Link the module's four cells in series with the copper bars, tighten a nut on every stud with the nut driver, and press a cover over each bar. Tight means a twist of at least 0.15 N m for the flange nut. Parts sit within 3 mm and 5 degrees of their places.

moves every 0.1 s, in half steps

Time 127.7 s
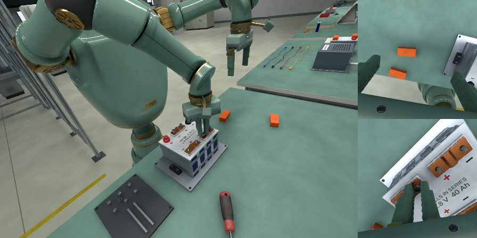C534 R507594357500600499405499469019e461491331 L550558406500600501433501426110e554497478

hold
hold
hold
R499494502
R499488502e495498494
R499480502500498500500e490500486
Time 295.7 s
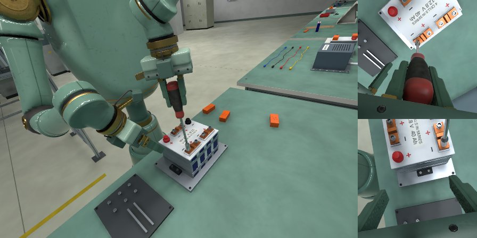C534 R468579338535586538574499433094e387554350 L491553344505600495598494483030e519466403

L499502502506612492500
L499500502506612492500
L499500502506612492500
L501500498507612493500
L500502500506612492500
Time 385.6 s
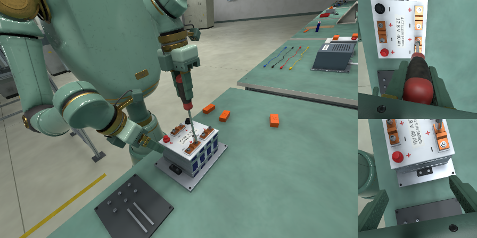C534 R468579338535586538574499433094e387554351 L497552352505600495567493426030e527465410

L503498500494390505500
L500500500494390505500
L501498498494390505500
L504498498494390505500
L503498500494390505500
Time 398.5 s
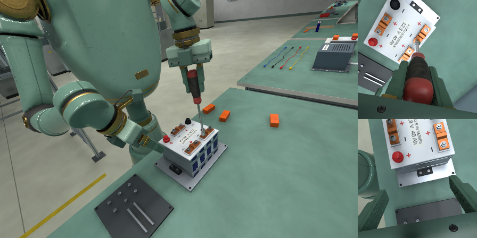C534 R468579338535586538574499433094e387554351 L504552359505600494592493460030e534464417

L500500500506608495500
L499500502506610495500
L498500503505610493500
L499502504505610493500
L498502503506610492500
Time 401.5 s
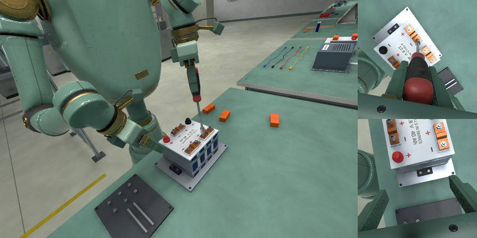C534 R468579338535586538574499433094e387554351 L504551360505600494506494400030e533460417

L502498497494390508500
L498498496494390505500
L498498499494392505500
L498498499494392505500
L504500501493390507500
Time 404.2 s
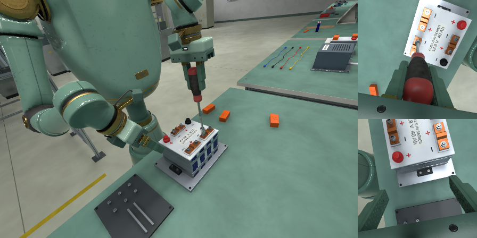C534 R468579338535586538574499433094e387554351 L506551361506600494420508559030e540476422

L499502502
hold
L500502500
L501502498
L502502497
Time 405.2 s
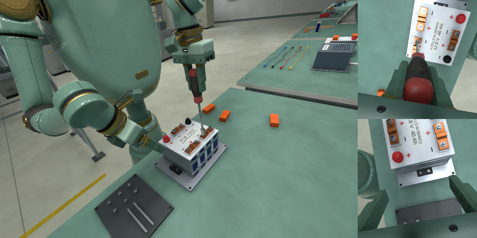C534 R468579338535586538574499433094e387554351 L507552360505600494432508573030e539476422

L501498498501556496500
L501500498502566494500
L500500497503586492500
L501502496505602493500
L498502496506612492500
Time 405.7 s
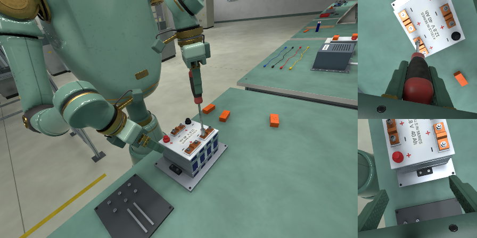C534 R468579338535586538574499433094e387554351 L506552359505600494500506600030e538473421

L500500497505614493500
L497498500503616492500
L498498499505614493500
L495500497506614492500
L495502497506614492500
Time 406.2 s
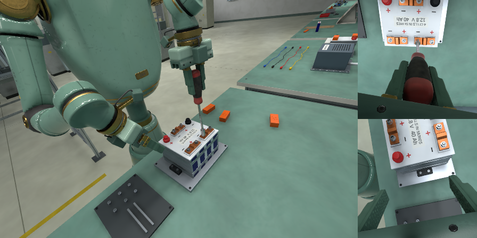C534 R468579338535586538574499433094e387554351 L505553359505600494586499551030e536468419

L497502498505614493500
L497502500505614493500
L497502500505616493500
L497502500505616493500
L496502502505614493500
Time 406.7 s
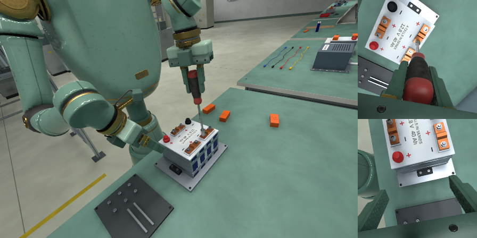C534 R468579338535586538574499433094e387554351 L505553359505600495588493452030e534465417

L496502502505614493500
L498502503505616493500
L498502503505616493500
L498500503505614493500
L502500501506614495500
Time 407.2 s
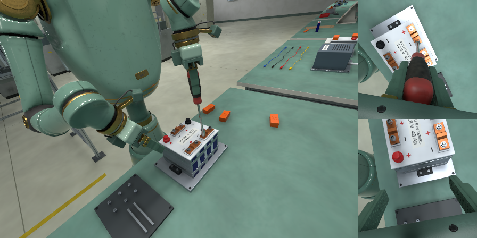C534 R468579338535586538574499433094e387554351 L504553360506600495503495400030e533462417

L497500500507614493500
L498502503506614492500
L500500503505616493500
L505500503505612496500
L504500501505596496500
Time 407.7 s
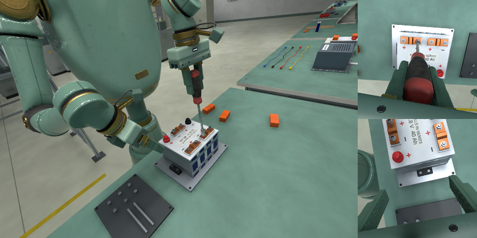C534 R468579338535586538574499433094e387554351 L505553361506600495417502444030e532459416

L500500500503576495500
L500500500502544497500
hold
hold
hold
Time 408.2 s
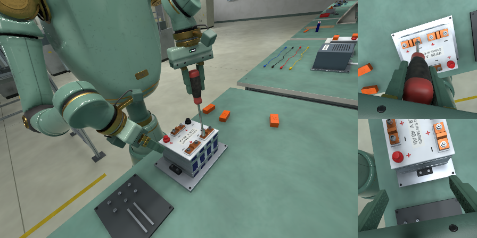C534 R468579338535586538574499433094e387554351 L505553361506600495405504468030e531459416

L498496499500492500500
L498492503497486500500
L498490503497488500500
L499490502499490502500
L496494499499472502500
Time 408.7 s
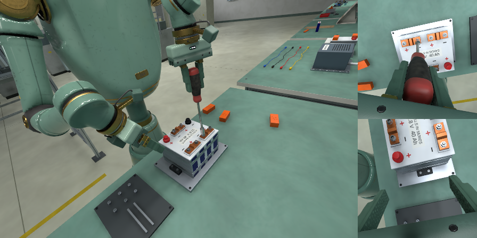C534 R468579338535586538574499433094e387554350 L505551361506600495409503458030e532458417

L497498498498448503500
L497500498497420505500
L497500500494400505500
L498498499494392505500
L498498499493392507500
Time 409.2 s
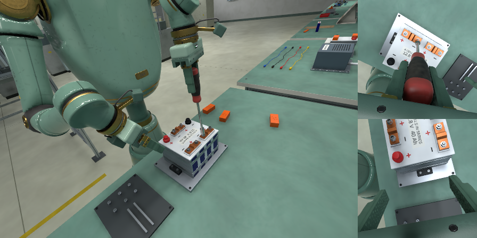C534 R468579338535586538574499433094e387554350 L504551360506600495466497406030e532459417

L498498499493392507500
L500498500493390507500
L498498496494390505500
L498498496494390505500
L501498498493390507500
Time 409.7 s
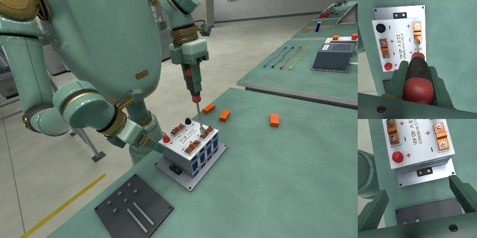C534 R468579338535586538574499433094e387554351 L504551360506600494560492421030e533462417

L504498498493390507500
L506500499494390508500
L501500498494390505500
L501498498494390505500
L500498500494390505500e505508503
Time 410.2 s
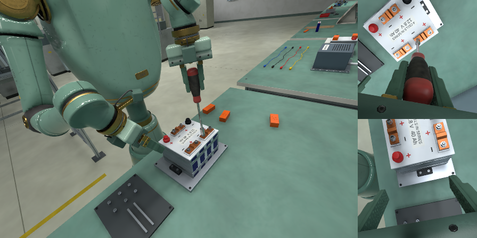C534 R468579338535586538574499433094e387554351 L504551359505600494600495508030e535466418

L504500505493390507500
L505500503493390507500
L506498502494390508500
L502498501495390507500
L499498504494390505500
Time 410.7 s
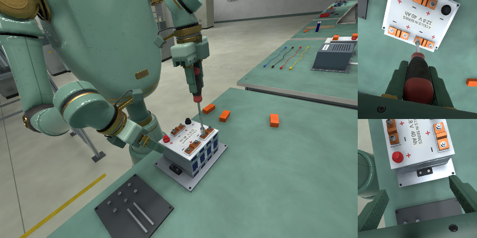C534 R468579338535586538574499433094e387554351 L506551359506600494548503588030e537470420

L499500504494390505500
L502500504494390508500e505514506
L499500504494390508500
L495500504494390505500
L495498504494392505500
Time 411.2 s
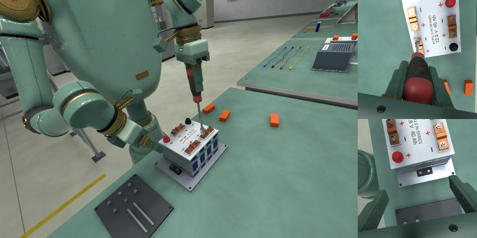C534 R468579338535586538574499433094e387554350 L506551360507600494453509588030e539474422

L499498504495408507500
L499498502497428505500
L502500501498460503500
L499500502499486502500
hold
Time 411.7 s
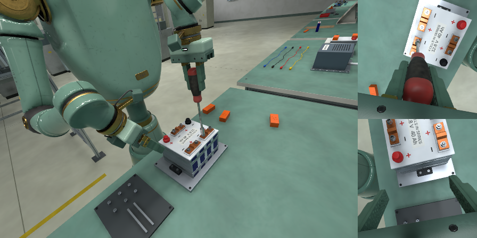C534 R468579338535586538574499433094e387554350 L506551361506600494420508560030e540478423

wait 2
L500500500
hold
L500502500
L502502501
L503502500
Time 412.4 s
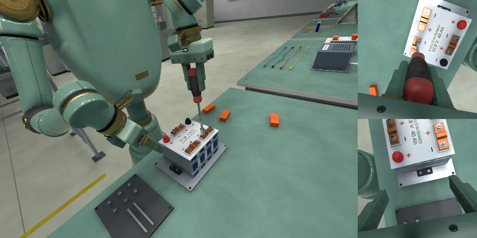C534 R468579338535586538574499433094e387554350 L506552361506600494420508560030e540478423

hold
L502502497
hold
L502502497500508497500
L501500498500520497500
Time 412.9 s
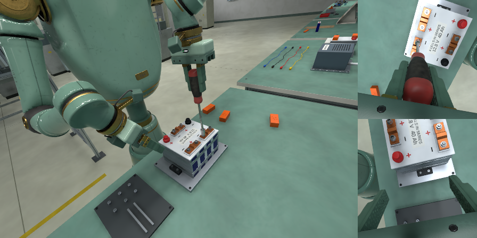C534 R468579338535586538574499433094e387554350 L506552360506600495423508563030e540478422

L503498500500534497500
L501498498501544496500
L504498498501554496500
L502500497502566494500
L500502497503586492500
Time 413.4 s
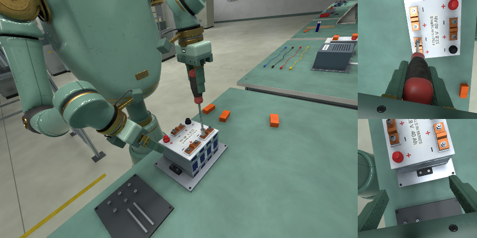C534 R468579338535586538574499433094e387554350 L507552360505600494462507592030e539476422

L498502496504604491500
L499502494506612492500
L500500497505614493500
L500500497505614493500
L497500500503614492500
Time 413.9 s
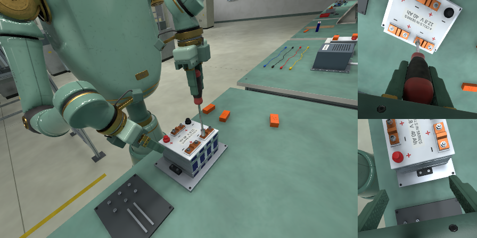C534 R468579338535586538574499433094e387554350 L506553359505600494558502582030e537471420

L498500496505614493500
L495500497506616492500
L494502498506616492500
L496500499505616493500
L497502500505614493500
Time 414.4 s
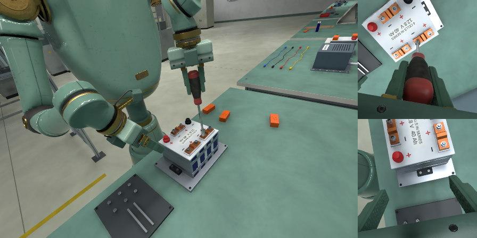C534 R468579338535586538574499433094e387554350 L505553359505600495600495492030e535467418

L496502502505614493500
L496500502505616493500
L498500503505614493500
L499502502506614495500
L499502504505614493500
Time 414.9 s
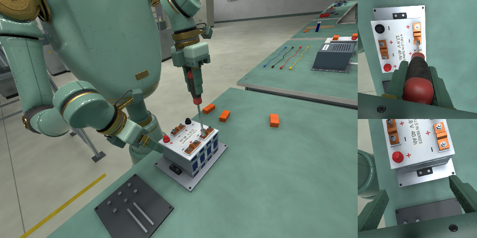C534 R468579338535586538574499433094e387554350 L504553360505600495544493410030e533464417

L499502504505614493500
L498500503506616492500
L500500500507616493500
L500500500507614493500
L501502506505614493500
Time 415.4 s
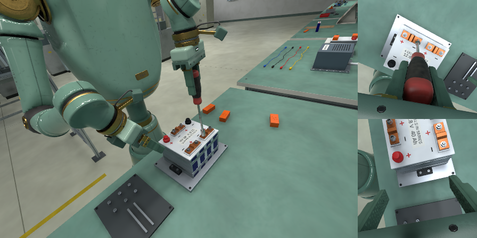C534 R468579338535586538574499433094e387554350 L504553360506600496445500417030e532461416

L502500504505612493500
L506500502505598496500
L503500500505574496500
L500500500502542497500
L499500502500516497500
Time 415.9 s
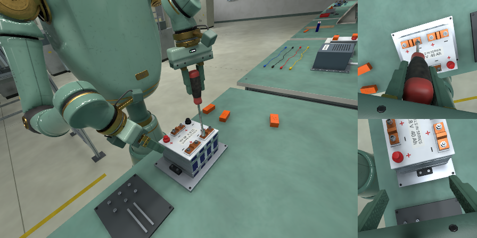C534 R468579338535586538574499433094e387554350 L505553361506600495405504468030e532459416

hold
hold
L498496499500492500500
L500492500499486502500
L500490500499488502500
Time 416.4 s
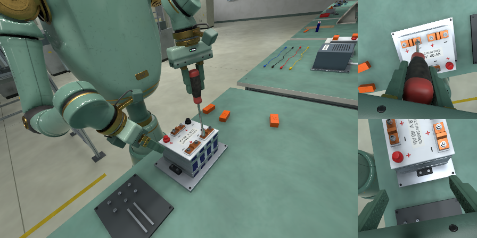C534 R468579338535586538574499433094e387554350 L505552361506600495407503462030e532459417

L502490501499490502500
L497492500497474500500
L496496502496448502500
L496498499497420505500
L496500499495400507500
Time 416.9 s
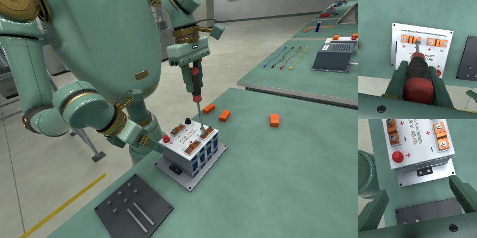C534 R468579338535586538574499433094e387554350 L505551361506600495433500426030e532459417

L494500498494392505500
L498498499493392507500
L498498499493392507500
L501500498493390507500
L498500496494390505500
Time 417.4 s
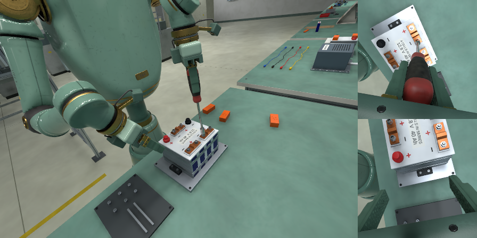C534 R468579338535586538574499433094e387554350 L504551360505600494525493403030e533462418

L501498498493390507500
L502498497493390507500
L505498496494390508500
L502498497495390507500
L501498498494390505500
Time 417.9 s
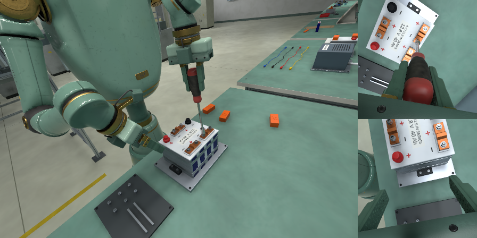C534 R468579338535586538574499433094e387554350 L505551359505600494595494469030e535465418

L501498498494390505500
L502498501494390505500
L503498502494392505500e507508505
Re500500500 L505498503493392507500
L504500505493390507500e507512507
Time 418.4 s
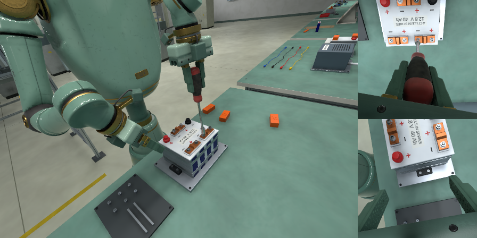C534 R468579338535586538574499433094e387553351 L506551359505600493578500562030e537468420

Re499506494 L502502504495390507500
L502496501495390507500
L501498506493390507500
L498502506494390505500
L497500505494390505500
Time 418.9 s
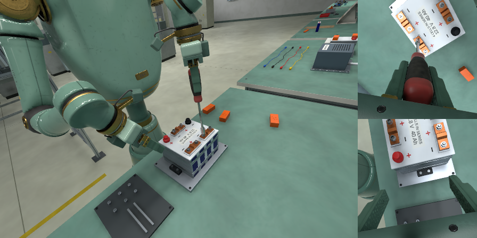C534 R468579338535586538574499433094e387554350 L506551360506600493491507599030e539472421

L498500503495390507500
L500500503494392508500
L499500504494406505500
L497500505495428504500
L499498502498460503500
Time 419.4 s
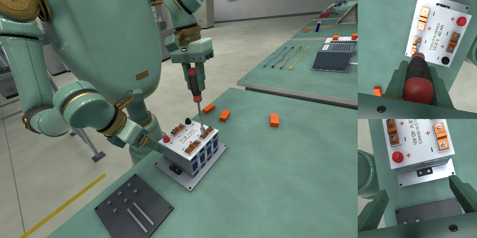C534 R468579338535586538574499433094e387554350 L506552361506600494422509562030e540478423

hold
L500498500500498500500
hold
hold
hold
L497500500
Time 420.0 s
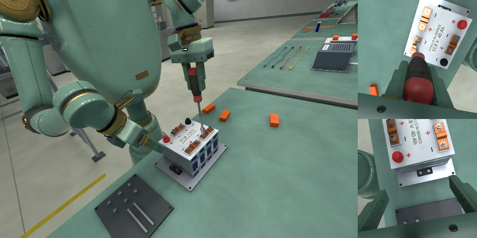C534 R468579338535586538574499433094e387554350 L506551361506600494420509560030e540478423

L497502500
hold
L500502500
hold
L501502498
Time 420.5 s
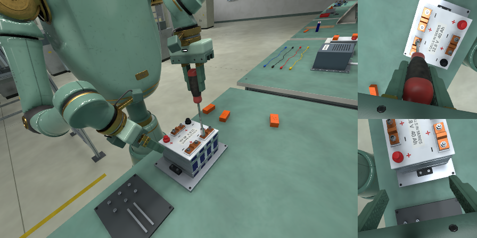C534 R468579338535586538574499433094e387554350 L506552361506600494420509560030e540478423

hold
L504502498
L505502496500510500500
L504502498500520497500
L502500497501534496500
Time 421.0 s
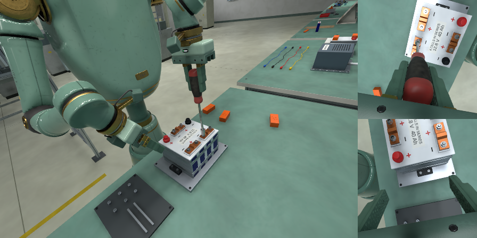C534 R468579338535586538574499433094e387554350 L506552360506600494426508567030e540478422

L501500498501544496500
L503498500501554496500
L504498498501566496500
L500500497503586492500
L498502496504604491500
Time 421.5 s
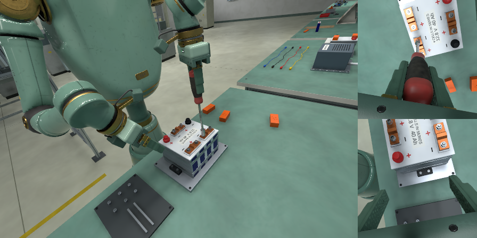C534 R468579338535586538574499433094e387554350 L507552360505600494470507595030e539475422

L499502494506612492500
L500502497505614493500
L498500499505614493500
L498500499505614493500
L495500497506614492500
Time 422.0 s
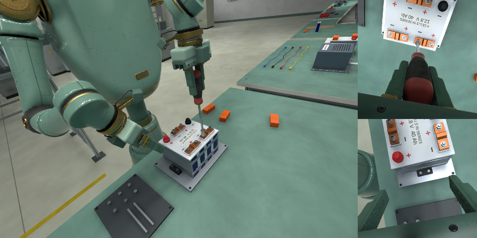C534 R468579338535586538574499433094e387554350 L506553359505600494574501568030e537471420

L494500498506614492500
L497502500505614493500
L496502502505614493500
L496502502505616493500
L494502501506616492500
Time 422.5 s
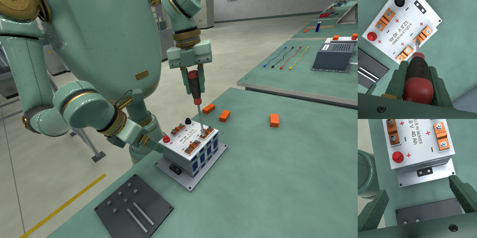C534 R468579338535586538574499433094e387554350 L505553359505600494596494471030e535467418

L497500500507614493500
L497500500507614493500
L500502503506614495500
L498502506505614493500
L499500504505614493500
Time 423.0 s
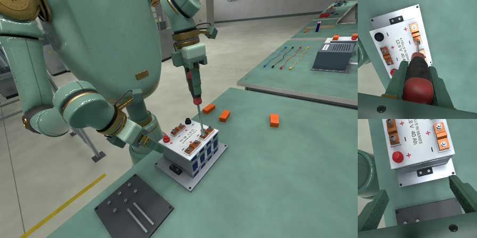C534 R468579338535586538574499433094e387554350 L504553360505600494524493403030e533463417

L499500504506614492500
L502500501507614493500
L502502501507616493500
L500502503506614492500
L502500504505612493500
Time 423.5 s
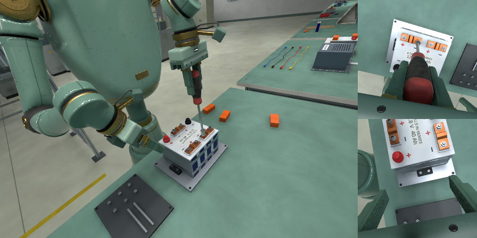C534 R468579338535586538574499433094e387554350 L505553361506600495437500423030e532461417

L502500504505598493500
L503500502503576495500
L502500501502544497500
hold
hold
